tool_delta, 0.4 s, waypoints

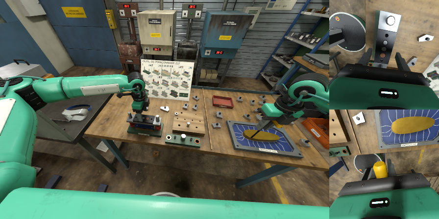R 429 400 279, 0 100 0, 100 0 -7, 19. L -124 470 418, 0 100 -1, 15 1 99, 70. Base. Head 3 46. Camera 617, 0 72 70, 100 0 0

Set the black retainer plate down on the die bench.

R500500500500500500493 L499500529500500500501 B500500500 E500500
